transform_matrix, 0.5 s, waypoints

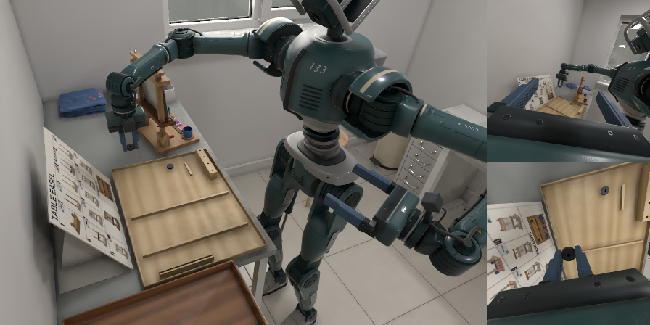R 557 -246 214, 0 0 -100, -100 7 0, 24. L 301 380 443, 34 -93 14, -94 -35 0, 110. Base. Camera 750 706 876, -43 -66 -61, -86 51 6
right matrix: -0.067 -0.998 0.004 0.557 -0.998 0.067 0.001 -0.246 -0.001 -0.004 -1.000 0.214; gripper: 0.024
left matrix: -0.049 -0.938 0.344 0.301 0.128 -0.348 -0.929 0.380 0.991 -0.001 0.137 0.443; gripper: 0.110
base: 0.000 0.000 0.000

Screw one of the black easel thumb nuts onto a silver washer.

right matrix: -0.021 -1.000 0.003 0.521 -1.000 0.021 -0.003 -0.307 0.003 -0.003 -1.000 0.321; gripper: 0.000
left matrix: -0.048 -0.937 0.345 0.301 0.128 -0.348 -0.929 0.380 0.991 -0.001 0.137 0.443
